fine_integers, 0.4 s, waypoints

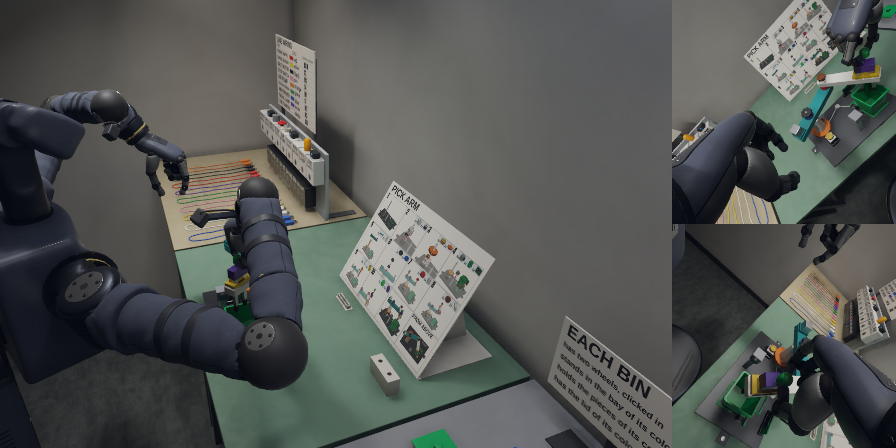R 360 -185 218, 1 0 -100, 29 96 1, 4, tips 17 34 105, 18 61 107, 7 45 63, -10 43 56, -22 42 51. L 360 78 300, 0 0 -100, -83 56 0, 17, tips 16 -24 124, 15 -70 126, 6 -43 74, -10 -40 66, -22 -39 59. Base. Camera -131 -962 788, 62 63 -47, 71 -70 1
36008,-18509,21780,4599,30972,58,414,1732,3391,10539,1806,6105,10688,656,4506,6260,-983,4275,5562,-2185,4171,5072,36026,7786,30015,-14706,27756,-42,1726,1554,-2422,12405,1509,-6990,12553,619,-4308,7373,-999,-4016,6588,-2167,-3852,5908,0,0,0

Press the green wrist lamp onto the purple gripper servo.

36060,-18362,21765,4603,30960,81,0,1833,4299,10128,2003,5027,10094,658,4485,6322,-1024,4249,5581,-2139,4151,5099,36061,7869,30040,-14713,27759,-49,1772,1556,-2393,12403,1447,-7009,12504,661,-4357,7338,-1002,-4020,6606,-2141,-3853,5908,1,0,4
